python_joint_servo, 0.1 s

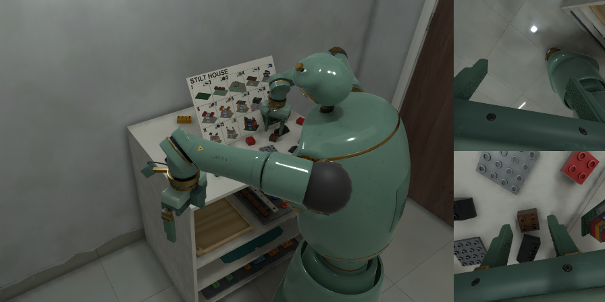R joints 124 67 -109 136 -120 98 -59, 414 -262 55, 1 1 -100, 99 14 1, 50. L joints 50 141 -27 120 164 -98 31, 327 467 255, 0 0 -100, 0 -100 0, 110. Torso joints 145. Base. Camera -47 945 926, 39 -69 -61, -86 -50 2
right.servo_j([2.172, 1.166, -1.905, 2.381, -2.086, 1.716, -1.035])
right.gripper.move(0.050)
left.servo_j([0.868, 2.459, -0.465, 2.088, 2.860, -1.714, 0.533])
left.gripper.move(0.110)
torso.move(0.145)
base.move(0.000, 0.000, 0.000)

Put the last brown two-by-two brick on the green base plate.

right.servo_j([2.159, 1.188, -1.917, 2.388, -2.115, 1.718, -1.000])
left.servo_j([0.869, 2.459, -0.466, 2.088, 2.859, -1.714, 0.533])
